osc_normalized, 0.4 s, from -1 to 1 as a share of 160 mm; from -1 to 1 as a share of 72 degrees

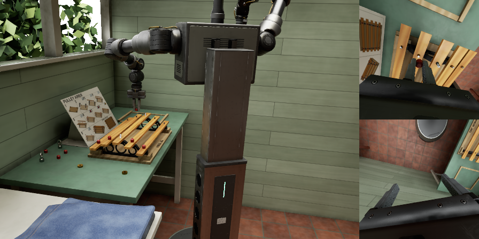R 430 -320 562, 0 0 -100, 0 100 0, 110. L 557 304 141, 0 0 -100, -37 -93 0, 17. Base. Camera -1274 554 642, 92 -27 -30, -27 -96 3

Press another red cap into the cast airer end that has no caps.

[0.000, 0.000, 0.000, 0.000, 0.000, 0.000, -1.00, 0.004, 0.000, -0.023, 0.000, 0.000, 0.000, 1.00, 0.000, 0.000, 0.000]
